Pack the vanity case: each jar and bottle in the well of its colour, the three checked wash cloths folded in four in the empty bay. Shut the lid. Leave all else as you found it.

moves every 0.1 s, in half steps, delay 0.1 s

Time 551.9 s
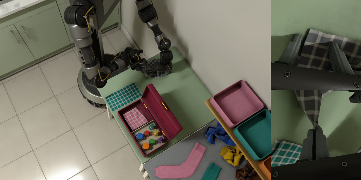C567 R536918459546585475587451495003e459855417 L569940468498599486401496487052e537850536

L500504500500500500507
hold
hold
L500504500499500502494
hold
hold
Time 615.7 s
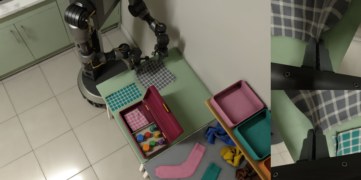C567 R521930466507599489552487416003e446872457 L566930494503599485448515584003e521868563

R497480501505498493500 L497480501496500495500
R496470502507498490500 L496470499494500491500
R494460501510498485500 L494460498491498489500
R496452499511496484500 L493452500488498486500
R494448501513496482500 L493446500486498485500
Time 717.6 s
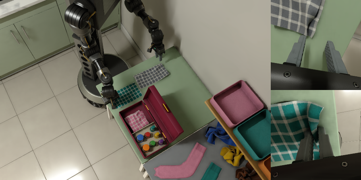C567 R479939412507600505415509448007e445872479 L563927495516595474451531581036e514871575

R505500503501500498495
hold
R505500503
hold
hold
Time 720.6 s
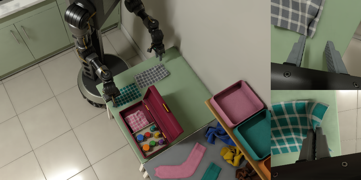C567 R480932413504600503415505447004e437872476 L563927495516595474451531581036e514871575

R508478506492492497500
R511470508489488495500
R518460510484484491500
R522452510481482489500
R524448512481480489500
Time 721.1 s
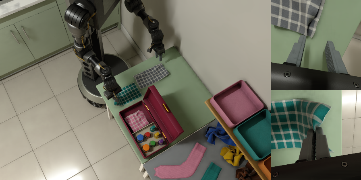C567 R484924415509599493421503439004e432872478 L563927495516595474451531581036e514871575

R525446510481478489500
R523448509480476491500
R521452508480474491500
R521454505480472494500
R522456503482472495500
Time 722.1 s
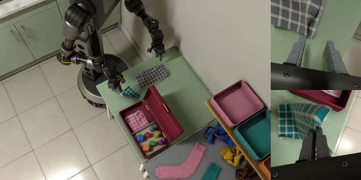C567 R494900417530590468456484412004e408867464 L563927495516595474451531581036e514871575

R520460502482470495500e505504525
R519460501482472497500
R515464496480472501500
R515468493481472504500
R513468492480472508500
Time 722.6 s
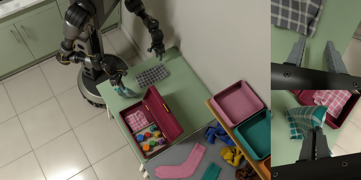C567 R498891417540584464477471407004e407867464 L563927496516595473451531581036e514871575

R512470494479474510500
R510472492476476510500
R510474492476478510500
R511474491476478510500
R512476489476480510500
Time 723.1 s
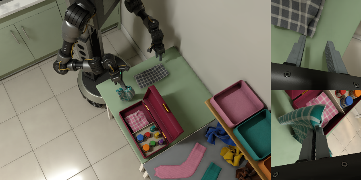C567 R501883414542579456503450414004e406864446 L563927495516595474451531581036e514871575

R512474486476480510500
R514472483475482512500
R513470482475484515500
R515468479475486515500
R517470475477488516500
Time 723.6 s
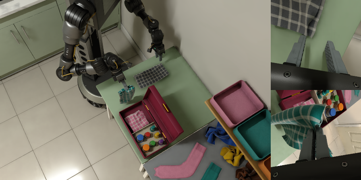C567 R505875410542573446522434428004e412862433 L563927495516595474451531581036e514871575

R517472475478490514500
R514478480482494512500
R509484487487496508500
R506490492492498504500
hold
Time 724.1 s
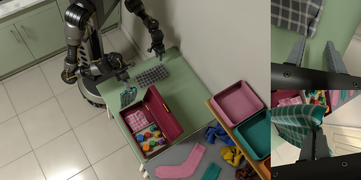C567 R508870405539568438533427441004e420862428 L563927495516595474451531581036e514871575

R498498499497500501500
hold
R500500500
hold
hold
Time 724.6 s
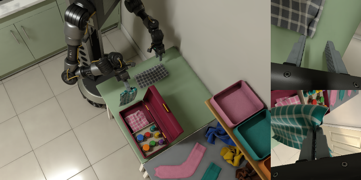C567 R508869404539567436534426443004e421861427 L563927495516595474451531581036e514871575

hold
hold
hold
hold
hold
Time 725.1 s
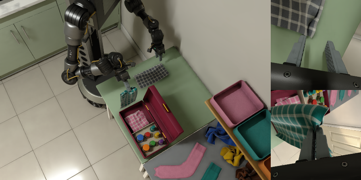C567 R508869405539567436534426443004e421861427 L563927495516595474451531581036e514871575

hold
hold
hold
hold
hold
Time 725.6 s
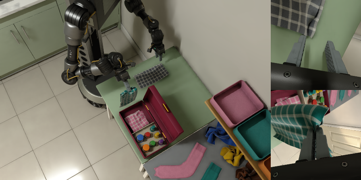C567 R508869405539567436534426443004e421861427 L563927495516595474451531581036e514871575

hold
hold
hold
hold
hold
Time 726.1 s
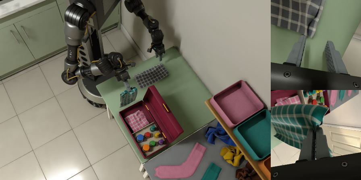C567 R508869405539567436534426443004e421861427 L563927495516595474451531581036e514871575

hold
hold
R504500498
R506500495502500501500
R511500491
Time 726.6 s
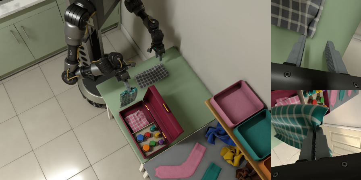C567 R508869404538567436534426442004e421861427 L563927495516595474451531581036e514871575

R515500486503500502500
R521502480503500502500
R522504479503500502500
R524508480503500502500
R520512482505500503500
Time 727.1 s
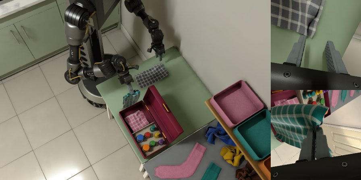C567 R513870400537570439536428440004e425863428 L563927495516595474451531581036e514871575

R513518485505500503500
R510522490505500503500
R506526492506500502500
R503530495506500502500
R502532497505500503500
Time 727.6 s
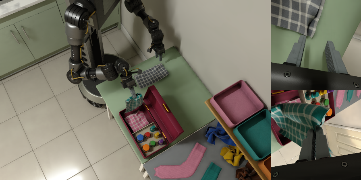C567 R516876396535574442537432436004e428864429 L563927495516595474451531581036e514871575

R503530495505500503500
R506530492505498503500
R507528490505498503500
R507526486505500503500
R510524485
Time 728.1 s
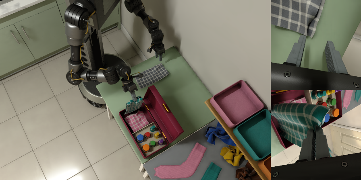C567 R517884395533577446540436434004e428862427 L563927495516595474451531581036e514871575

R510522482503500502500
R511522481505500503500
R511522484
R511518484503500502500
R507516486
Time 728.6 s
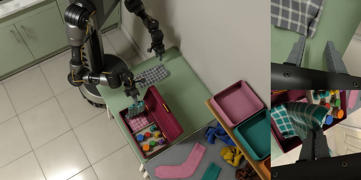C567 R520889390531579448540439432004e430861424 L563927495516595474451531581036e514871575

R507516490504500501500
R504508491
R503504495
R502502497
hold
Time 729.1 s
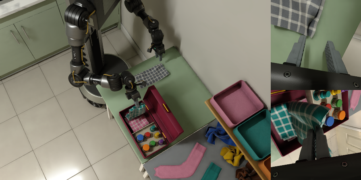C567 R522892387531581450541441430004e432861423 L563927495516595474451531581036e514871575

R500500500
hold
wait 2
R501502498
R502504497502500501500
R505508493
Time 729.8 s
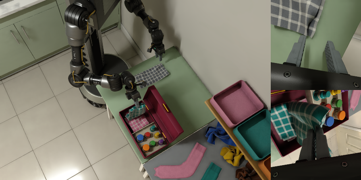C567 R522892387531581450541441430004e432860422 L563927495516595474451531581036e514871575

R506512492503500502500
R507514483
R510518482503498502500
R512518479503500502500
R513522482505500503500
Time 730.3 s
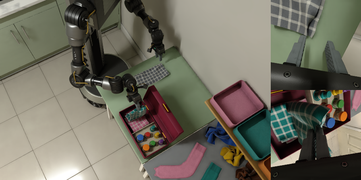C567 R523896384529582451542443429004e434860421 L563927495516595474451531581036e514871575

R513522482505500503500
R513520482
R511520481504500501500
R509522480503500502500
R510524482505500503500
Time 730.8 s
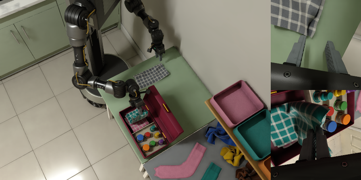C567 R527901379527585454543447427004e438858418 L563927495516595474451531581036e514871575

R510524482505500503500
R511522484506500502500
R510524485505500503500
R510524485505500503500
R510522485503500502500
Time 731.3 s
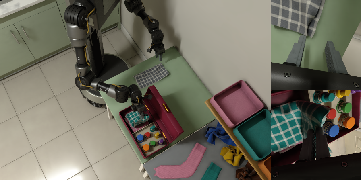C567 R529908374525587458544451425004e443857416 L563927495516595474451531581036e514871575

R509518487503500502500
R506514487503500502500
R505510493
R502506497
R501502498
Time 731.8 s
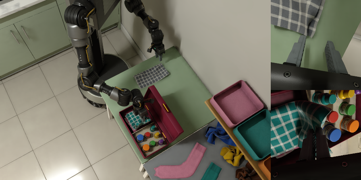C567 R531912371523589461545455423004e447855414 L563927495516595474451531581036e514871575

hold
hold
hold
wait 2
R498500503
R497502505502500501500
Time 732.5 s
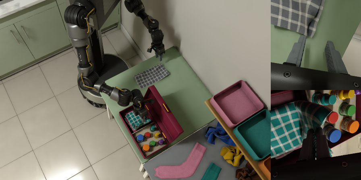C567 R531913371523589461545454423004e447855414 L563927495516595474451531581036e514871575

R493506510
R491508513502500501500
R487510518502500501500
R485510519503498502500
R482512522503498502500
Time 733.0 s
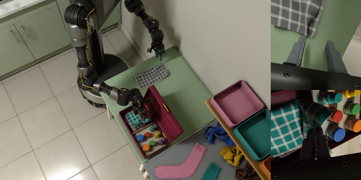C567 R530914373523590462545456423004e446856416 L563927495516595474451531581036e514871575

R482512522503500502500
R485514521503500502500
R486516520503500502500
R487518518503500502500
R487518518503500502500
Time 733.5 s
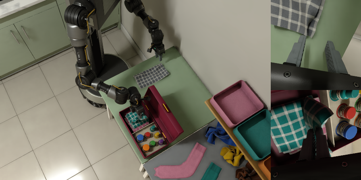C567 R526918379521591465547459422004e443858419 L563927495516595474451531581036e514871575

R487518518503500502500
R489516516504500501500
R490518515504500501500
R490518515503500502500
R491516513503500502500
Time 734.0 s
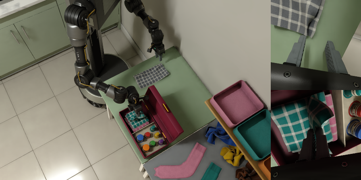C567 R523922383520592467547462421004e441860421 L563927495516595474451531581036e514871575

R492516511503500502500
R494514508503500502500
R494514508
R495512507502500501500
R495510507502500501500
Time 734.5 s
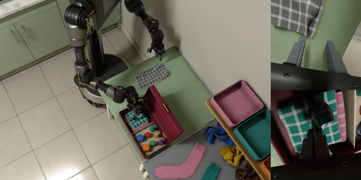C567 R521926386518594470548465420004e440860422 L563927495516595474451531581036e514871575

R498506503502500501500
hold
R499502502
hold
hold
